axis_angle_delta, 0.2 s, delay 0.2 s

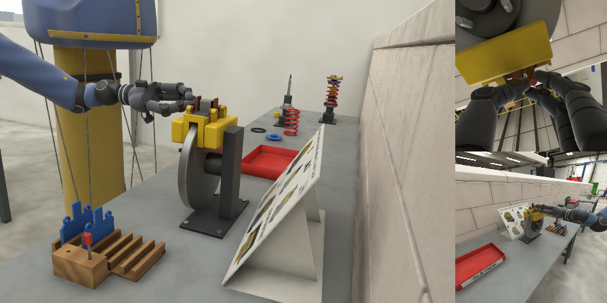R 733 -233 302, 95 30 1, -28 88 38, 0, tips 0 -12 175, 15 13 179, -15 -1 173. Base. Camera 1347 -891 463, -56 77 -31, 80 60 6

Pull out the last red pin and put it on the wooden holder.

position: -1.6 -0.5 -0.1; rotation: -0.37 0.90 0.24 0.1; thumb: 0.0 2.3 -1.2; index: 0.0 -2.4 -1.1; middle: 0.0 -0.8 -0.5
base: 0.0 0.0 0.0
